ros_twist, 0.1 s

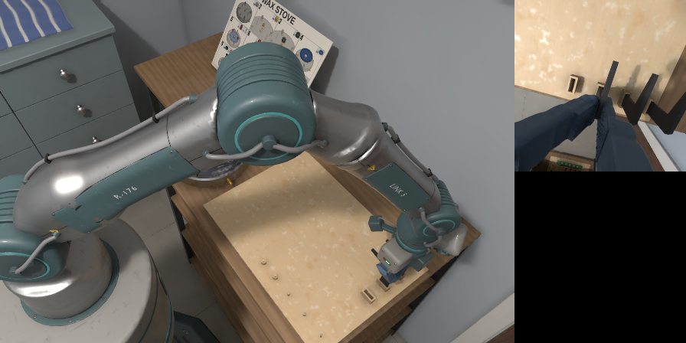R 528 -390 82, 0 0 -100, 99 -15 0, 4. Camera 70 -460 893, 43 45 -78, 72 -69 -1

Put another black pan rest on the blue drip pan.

twist: {linear: {x: 0.010, y: 0.024, z: 0.076}, angular: {x: 0.00, y: 0.00, z: 0.00}}
gripper: {position: 0.000}
